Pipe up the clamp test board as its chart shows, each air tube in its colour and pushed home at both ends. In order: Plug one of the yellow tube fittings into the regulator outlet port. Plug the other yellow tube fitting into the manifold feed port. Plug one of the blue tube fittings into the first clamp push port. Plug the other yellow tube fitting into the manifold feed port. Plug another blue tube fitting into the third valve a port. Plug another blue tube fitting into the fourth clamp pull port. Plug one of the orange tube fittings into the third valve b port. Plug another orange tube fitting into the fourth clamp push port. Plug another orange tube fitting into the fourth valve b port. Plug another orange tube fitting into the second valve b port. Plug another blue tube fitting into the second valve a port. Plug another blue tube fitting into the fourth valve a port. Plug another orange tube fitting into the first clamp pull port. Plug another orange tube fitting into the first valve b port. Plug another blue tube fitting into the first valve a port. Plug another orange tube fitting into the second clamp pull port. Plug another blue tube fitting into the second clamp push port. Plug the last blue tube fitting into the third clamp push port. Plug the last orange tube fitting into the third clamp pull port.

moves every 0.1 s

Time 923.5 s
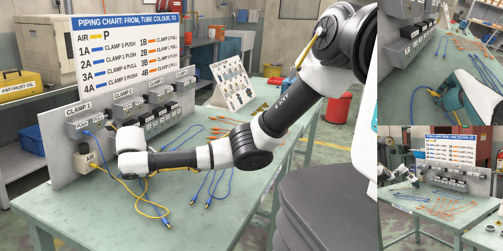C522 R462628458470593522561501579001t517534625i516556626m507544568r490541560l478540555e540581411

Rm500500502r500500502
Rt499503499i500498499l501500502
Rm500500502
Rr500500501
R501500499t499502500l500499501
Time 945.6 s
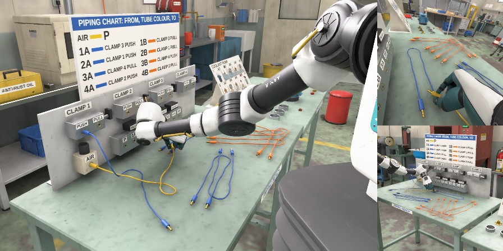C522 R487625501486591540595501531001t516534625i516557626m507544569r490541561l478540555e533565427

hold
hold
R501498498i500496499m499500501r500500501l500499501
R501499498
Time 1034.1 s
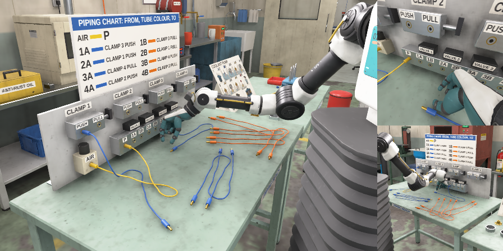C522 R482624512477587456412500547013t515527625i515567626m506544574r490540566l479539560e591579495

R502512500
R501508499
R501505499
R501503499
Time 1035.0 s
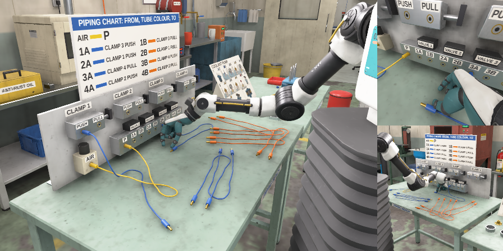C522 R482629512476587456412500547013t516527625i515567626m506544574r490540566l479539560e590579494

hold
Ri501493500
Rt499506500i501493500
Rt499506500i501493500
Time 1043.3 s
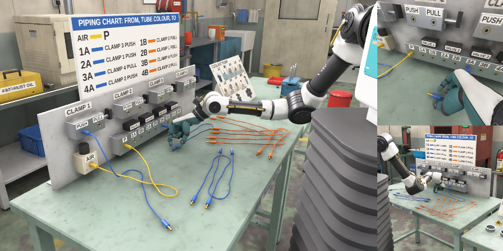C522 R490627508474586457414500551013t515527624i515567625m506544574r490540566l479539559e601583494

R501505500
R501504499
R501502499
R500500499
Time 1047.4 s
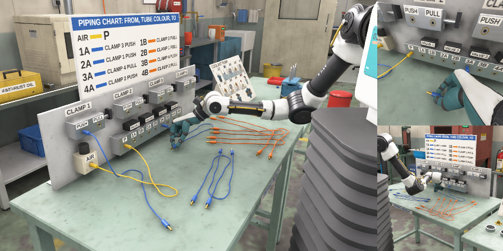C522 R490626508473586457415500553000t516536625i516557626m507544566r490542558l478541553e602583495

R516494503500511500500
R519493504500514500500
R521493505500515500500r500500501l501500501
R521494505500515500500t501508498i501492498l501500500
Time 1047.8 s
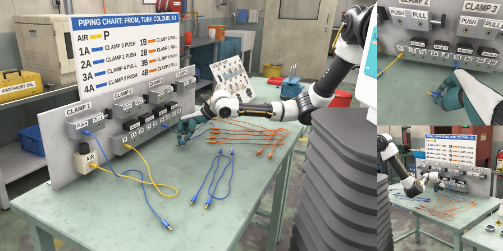C522 R497623510466587463426500567000t516535625i516557626m507544566r490542559l478541553e611584495

R521495505500516500500t501509497i501491497m500501499r500500499
R521495505500516500500t501510497i501490497m500501498r500501498l500501498
R521496505500516500500t502511496i502489496
R521497505500515500500t502512496i502488496m500500498r500501498
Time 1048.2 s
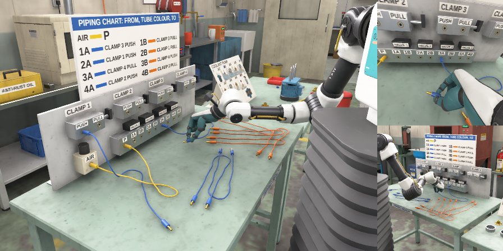C522 R506622513459586471443500582000t516536625i516557626m507545565r490542558l478541552e620585495

R521498505500515500500m500500498
R521498506500516500500t501510497i502490497l500500499
R521499506500516500500t501511496i502489496
R521499505500516500500t501510497i502490496
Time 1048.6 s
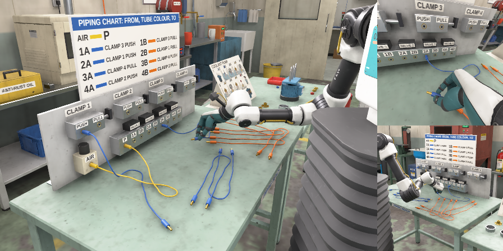C522 R514622516453586481463500593000t517536624i516556626m507545563r490543556l478542551e627585494

R520501505500516499500t501511496i502489495
R520502504500515499500t501508498i501493498
R520502504500515500500t501509497i501492497
R520502505500515500500t500505498i500495498m500500501l501500501
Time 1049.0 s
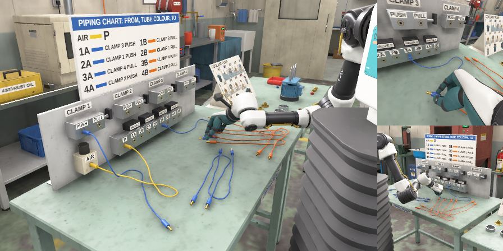C522 R522622519451587490482501598000t517536624i517557626m507545563r490543556l478541551e631586491

R517502505500514500500t500505499i500494498m500500502r500499501l501500502
R514503503500513500500m500499503r500499502l501499502
R511503502500510499500l500499502
R508502502501507499500
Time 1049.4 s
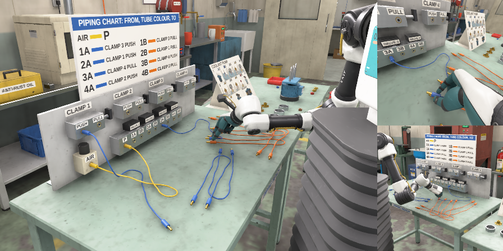C522 R529624521450586501503501600000t516535625i516557626m507544566r490542558l479541553e633587488

R504501501
R501500499500501500500
R500499499
hold
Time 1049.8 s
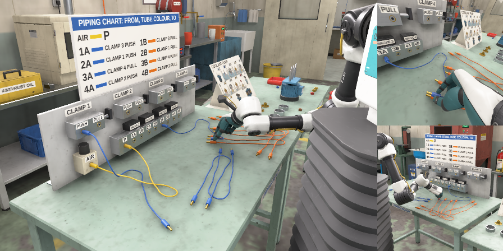C522 R530625522450587502506501600000t516535625i516557626m507544566r490542558l478540553e633588488

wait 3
R499499499
hold
R499499499
hold
hold
R499500499
R499501498
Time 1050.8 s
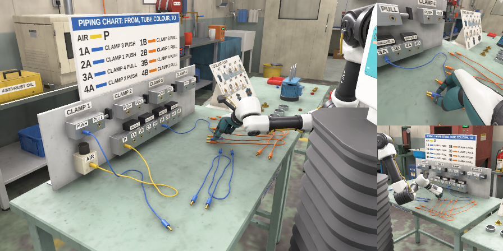C522 R530625522450587502506501600000t516535625i516557626m507544566r490542558l478540553e633588487

R500501498
R500501499
hold
R500500499
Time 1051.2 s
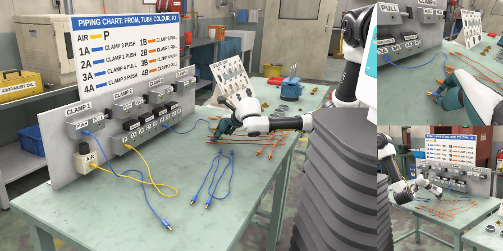C522 R530625522450586502505500600000t516535625i516557626m507544566r490542558l478540553e632588487

Rt502507498i501493498m500500501r500500501
Rt502508497i501492497m500501500r499500500
Rt501510497i501491497m500501499r500501499l500501499
Rt501510497i502490497m500501498r500501498l500501498
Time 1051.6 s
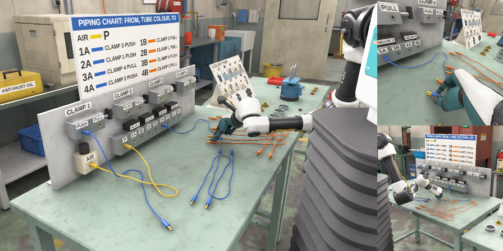C522 R530626522450587502505501600000t517536625i516556625m507545565r490542558l478541553e633588487

Rt501511496i502489496m500500498r500501498
Rt500506498i501494498m500500499r500500499l501500500
Rt500499500i499500500m500500501r500499501l500499501
Rt500498500i499503500
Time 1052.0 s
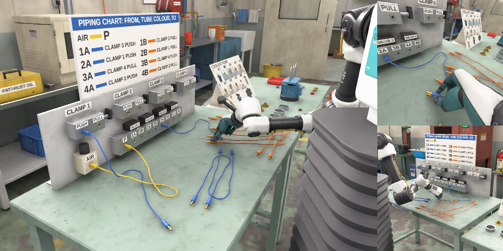C522 R530626522450587502505501600001t517535625i516557626m507545565r490542558l478541552e633588487

Rt500497500i500503500
hold
hold
hold
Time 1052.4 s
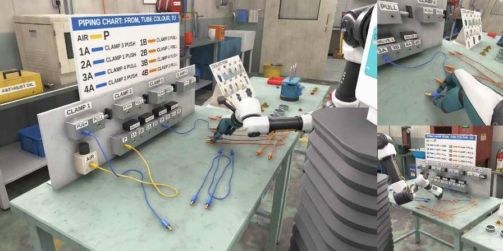C522 R530626522450587502506501600005t517532624i516559626m507545566r490542558l478540553e633588487

hold
hold
R500499499
R499500499
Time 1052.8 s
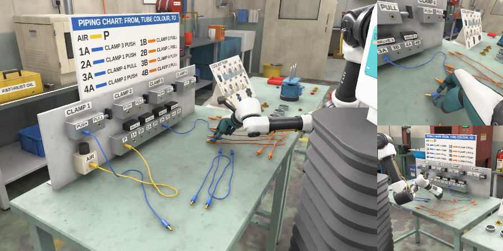C522 R530626522450587502506501600005t517532625i516559626m507545566r490542558l478540553e633588487

R499501499
hold
hold
R500499499
hold
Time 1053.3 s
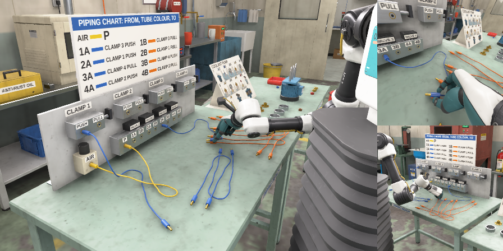C522 R530626522450587502506501600005t517532625i516559626m507545566r490542558l478540553e632588486

hold
R499499499500495500500
R498499499500489500500
R498499500500486500500
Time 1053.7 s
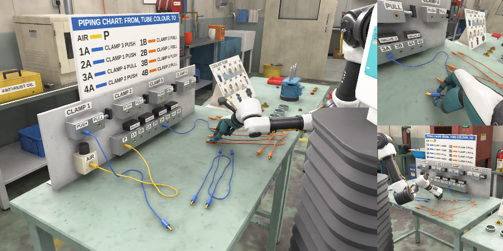C522 R529627521450587499498501600005t517532625i516559626m507545566r490542558l478540553e634587489

R498499500500486500500
R499499499500491500500
R499499499
hold
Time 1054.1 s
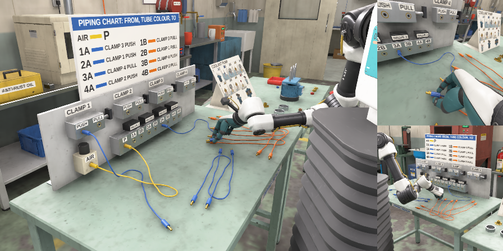C522 R529627521451587492485501599005t517532625i516559626m507545566r490542558l478540553e637584494

hold
hold
Rt498506500i500495500m499499509r500498508l501499507
hold
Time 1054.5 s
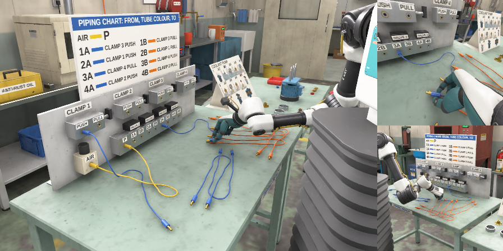C522 R529627521451587492486501599004t517533625i516559626m507544567r490541560l478540554e637584494

Rt498503500i500494500
Rt500504498i501495498m500500501
Rt501509497i502491496m500500498r500501498l500500498
Rt501514495i502489495m500500497r500500497
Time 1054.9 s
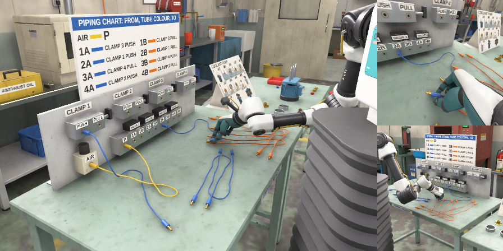C522 R529627521451587492486501599002t516534625i516557626m506544573r490540566l479539559e637584494

Rt501513496m500500497r500500497l501500497
Rt501513496m500500497r500500497l501501497
Ri502489496m500500497r500500497
Rm500500497r500500497l500500498
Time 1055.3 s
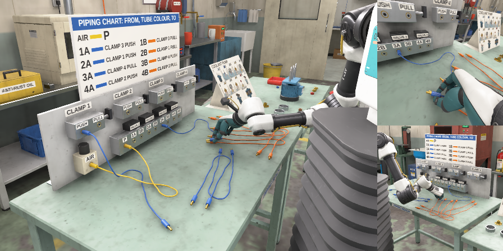C522 R529627521451587492486501599001t516534624i516556625m506544570r490540561l479540555e637584494

Rm500500497r500500497l500500498
hold
Rm500500497r500501497l500501498
hold
Rm500500497l500501498
hold
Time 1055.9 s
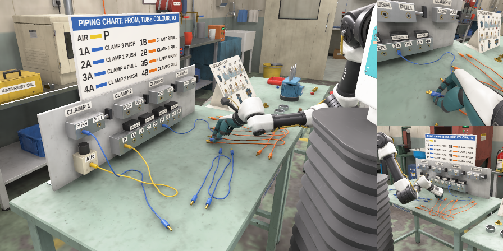C522 R529627521451587492486501599001t516534624i516556625m506544565r490541557l479541552e637584494

Rt502513496m500501498r499501499l500501499
hold
R499497499
R499496499r500502499
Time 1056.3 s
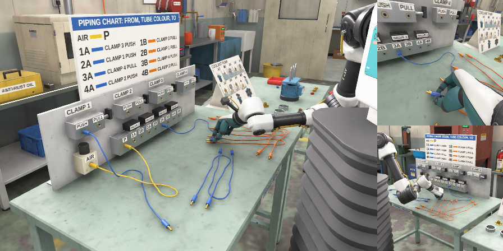C522 R529626521451587492486501599001t516535624i516557625m506545563r490542556l478542551e637584494

R499494499
R500494499
R500493500
R500492500
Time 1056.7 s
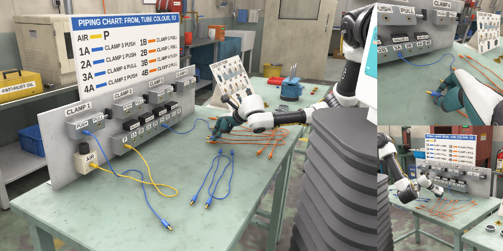C522 R529624522450587492486501599001t516535624i516557625m506545563r490543556l478542551e637583495

R498491506500502500500
R496490513500505500500
R493487522501508500500
R493484528501511500500
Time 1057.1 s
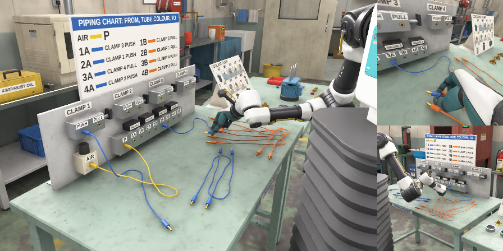C522 R527620528450586497494500600001t517535624i516557625m506545563r490543556l478542551e634581499

R492482532500513500500
R493482533500513499500
R493480534501513500500
R494480533501513500500
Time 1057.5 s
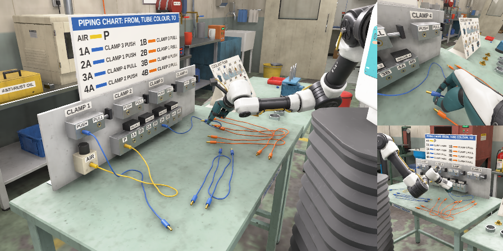C522 R524613543450586506512500599001t517535624i516557625m506545563r490543556l478542551e627576507

R495479533500513500500
R496478532500512499500
R497478533501512499500
R498477533501512500500
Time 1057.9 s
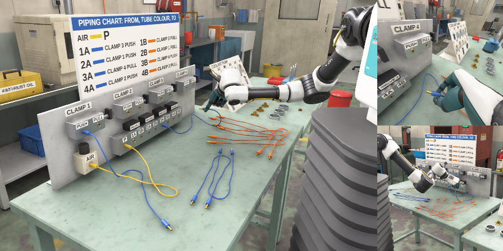C522 R523605557452587515529500596001t517535624i516557625m506545563r490543556l478542551e619571514

R499477533500512500500
R500477532500512500500
R502476533500512500500
R503477533501512500500
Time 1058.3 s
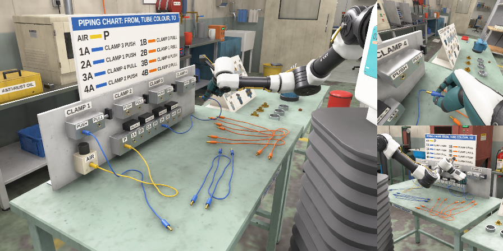C522 R523596572455587522545500589001t517535624i516557625m506545563r490543556l478542551e613565519

R503478530501511500500
R503481524500509500500
R503483519500507500500
R503487515500505500500
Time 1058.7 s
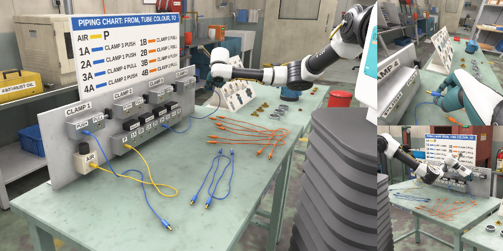C522 R524589582458587527556501583001t517535624i516557625m506545563r490543556l478542551e607561521

R499492511501503500500
R493495507
R490498504
R491498503
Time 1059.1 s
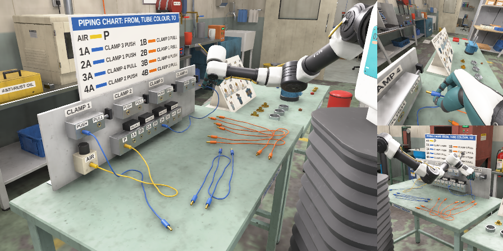C522 R522588585459587528557500582001t517535624i516557625m506545563r490543556l478542551e601561519

R495498502
R498498500
R500498500
hold
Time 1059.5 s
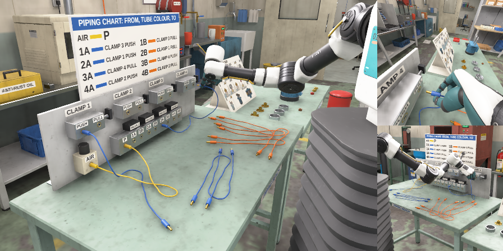C522 R520588586459587529557500582001t517535624i516557625m506545563r490543556l478542551e599562518

hold
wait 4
R502497498
hold
hold
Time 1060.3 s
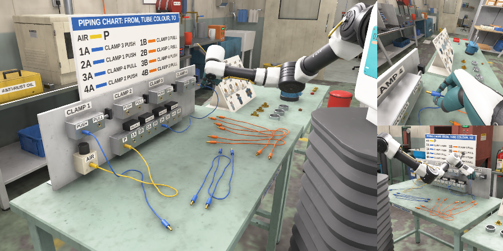C522 R521588586459587529557500582001t517535624i516557625m506545563r490543556l478542551e599562519

hold
R497499501
R494499503499501500500
R492499504
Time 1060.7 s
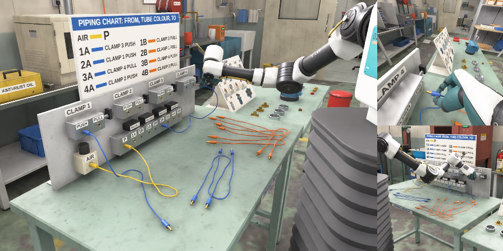C522 R519588587459587528558501582001t517535624i516557625m506545563r490543556l478542551e597562517

R491499504t502513496i501490497
R493499502
R496498501
R499498500
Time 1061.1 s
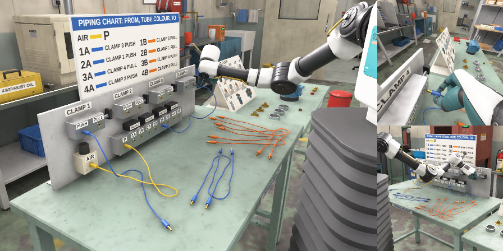C522 R516588589459587528558501582001t518536624i516558626m506545563r490543556l478542551e591562515

R499497500
R499497500t501511496i502488495
R498498500
R499498500
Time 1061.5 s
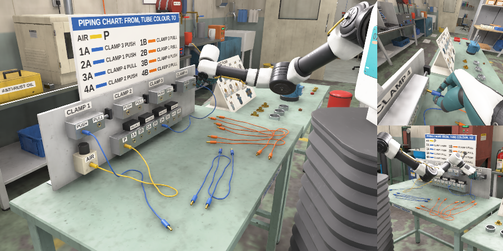C522 R516588589459587528558501582001t518536624i516557625m506545563r490543556l478542551e590562515

hold
hold
hold
R501498499
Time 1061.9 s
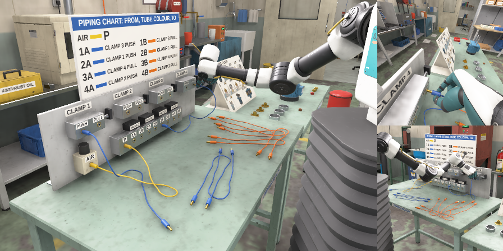C522 R516588589459587528558501582001t517536624i516557625m506545563r490543556l478542551e590562515

R502498498
R504498497
R504498497t500511497i502488497
hold
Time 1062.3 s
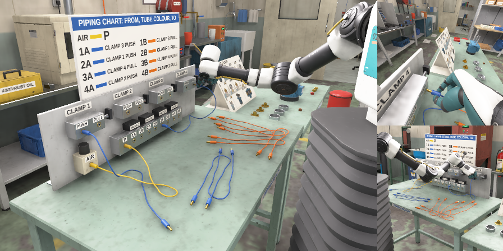C522 R517588589459587528558501582001t518536624i516558626m506545563r490543556l478542551e592562515

R502497498
hold
hold
hold
R501499499500496500500t499512496i502488495
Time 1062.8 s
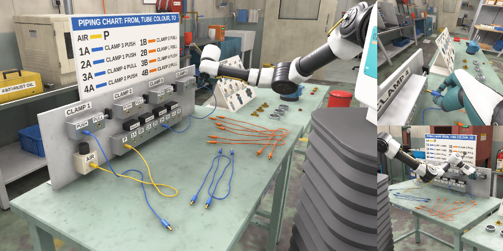C522 R517588588459587528558501582001t518535624i516557626m506545563r490543556l478542551e592562516

R501499499500493500500
R501498499501494500500
R501497499500496500500
hold
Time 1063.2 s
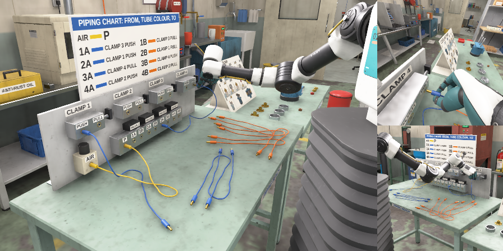C522 R517588588457587526552500586001t517535624i516557626m506545563r490543556l478542551e596561518

hold
hold
hold
R500498499501500501500
R499497500
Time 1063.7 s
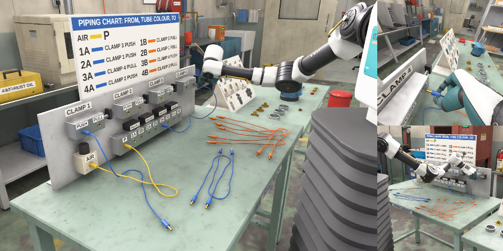C522 R517588588457587525551501586001t517535624i516557626m506545563r490543556l478542551e596561518

R499498500
R498498500
R498498500
R499498500
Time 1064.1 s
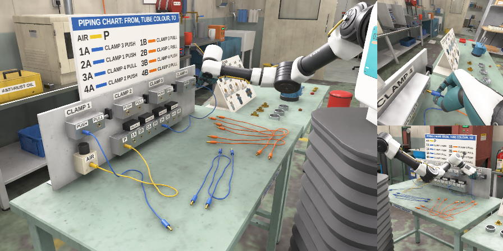C522 R516588589456586525551500586001t517535624i516557626m506545563r490543556l478542551e595561517

hold
hold
hold
Rt499517494i503483493
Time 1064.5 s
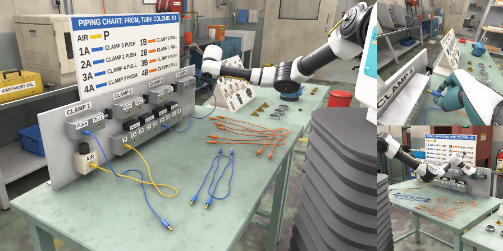C522 R516588589456586525551500586001t517535624i516557626m506545563r490543556l478542551e594561517

Rt500519493i504480492
Rt500520493
hold
R498497499500501501500t503517493i494480491
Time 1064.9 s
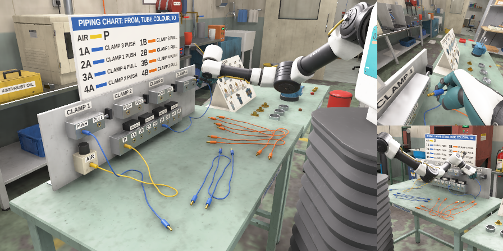C522 R516588589456586525551500586000t513548621i524545622m506545563r490543556l478542551e594561517

R498498499t503509496i494493496
R498498500500502500500i497492496
R498498500
R498498500500502500500i501491496
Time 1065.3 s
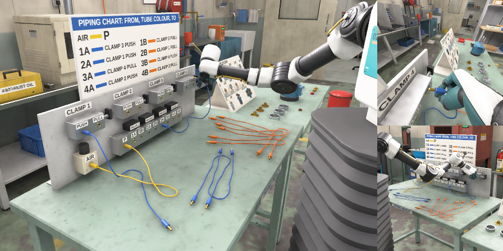C522 R514588590457586526553501585000t510548620i520544622m506545563r490543556l478542551e592562516

R498498499500502500500
R499498499500502500500t506507497
R499497499501502500500i496497498
Rt504506498
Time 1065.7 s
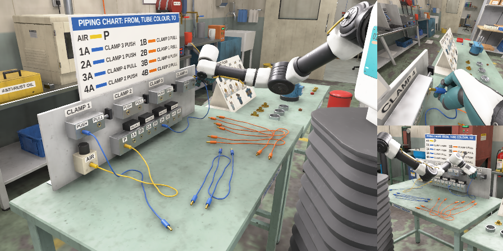C522 R513588590458586528555500583000t511550619i520543621m506545563r490543556l478542551e589562514

R500498499i498495497
Ri501492496
hold
hold
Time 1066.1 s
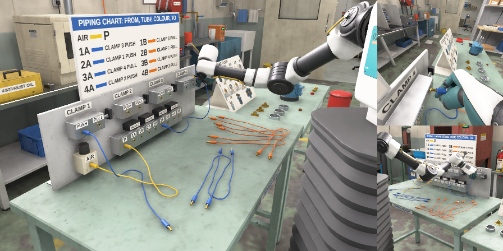C522 R513588590458586528555500583000t509550619i519543621m506545563r490543556l478542551e588562514

Rt508506498
hold
R503498498
R505498497
